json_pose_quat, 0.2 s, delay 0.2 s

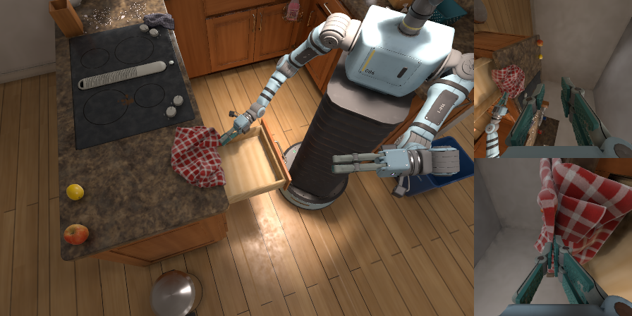R 413 -494 922, 94 -34 -10, -12 -6 -99, 2. L 554 -45 1353, 39 -89 -24, 23 -16 96, 30. Camera 923 -159 1970, -39 -20 -90, -45 89 0
{"right": {"position": [0.413, -0.494, 0.922], "rotation": [0.359, -0.453, 0.586, -0.569], "gripper": 0.002}, "left": {"position": [0.554, -0.045, 1.353], "rotation": [0.610, 0.757, 0.218, 0.085], "gripper": 0.030}}

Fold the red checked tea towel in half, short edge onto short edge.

{"right": {"rotation": [0.362, -0.450, 0.585, -0.569], "gripper": 0.030}}
